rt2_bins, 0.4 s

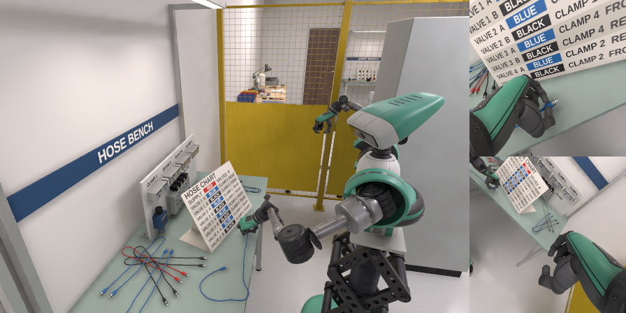R 290 -482 381, 0 0 -100, 91 42 0, 10, tips 17 29 106, 17 65 108, 6 43 74, -10 40 66, -22 39 60. L 516 94 20, 4 -20 -98, -97 -23 0, 1, tips 17 -34 107, 19 -55 105, 6 -45 63, -10 -43 55, -22 -42 51. Base. Camera 129 1072 886, 39 -83 -40, -91 -42 -1

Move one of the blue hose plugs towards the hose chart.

0 128 128 128 128 128 128 227 128 128 128 128 128 128 128 128 128 128 128 128 128 128 128 130 118 112 128 129 132 255 127 135 133 126 122 132 128 128 127 128 128 128 128 128 127 128 128 128
